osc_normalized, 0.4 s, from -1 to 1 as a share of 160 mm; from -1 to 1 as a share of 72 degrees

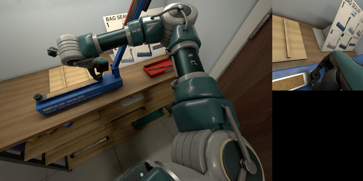R 549 -158 98, 0 0 -100, 62 -78 0, 12, tips 15 28 124, 15 67 125, 6 44 64, -10 41 58, -22 41 53. Base. Camera 115 -50 471, 51 -40 -77, -62 -79 0

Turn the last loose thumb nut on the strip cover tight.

[0.002, -0.005, 0.005, 0.002, 0.002, 0.611, 0.67, -0.004, -0.021, 0.002, 0.000, 0.016, 0.002, 0.000, 0.000, 0.000, 0.000, 0.000, 0.000, 0.000, 0.000, 0.000, 0.000, 0.000, 0.000]
